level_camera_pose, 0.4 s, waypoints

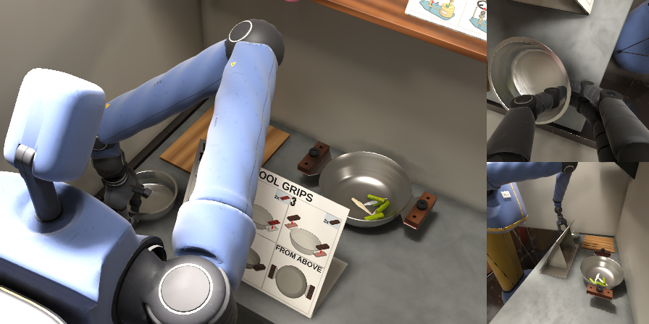R -319 1507 1229, 7 98 18, -40 19 -90, 0, tips 0 -12 176, 15 8 177, -15 7 178. Base. Camera 1549, -1 73 68, 100 1 0
R420877557507598518460519410000t500500500i500500500m500500500 B500500500

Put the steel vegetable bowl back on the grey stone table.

R420877557507598518460520411000t500520490i500480489m500481490
